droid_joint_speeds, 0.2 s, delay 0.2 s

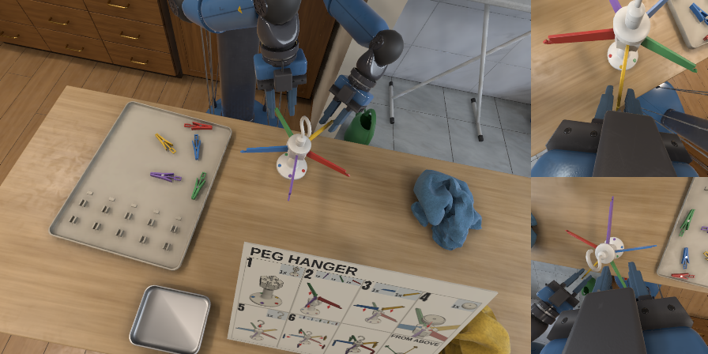R joints -26 9 116 0 -111 33, 465 -26 1056, 22 11 -97, -11 -99 -13, 32. L joints 5 -9 107 30 -84 -66, 436 136 926, 26 -48 -84, -88 -47 -1, 24. Torso joints 806. Camera 852 -205 1556, -41 19 -89, 24 97 9

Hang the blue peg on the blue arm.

[0.39, -0.51, 0.02, -0.02, 0.36, -0.41, 0.70, 0.02, -0.03, 0.08, 0.00, -0.05, 0.00, 0.75, 0.000]
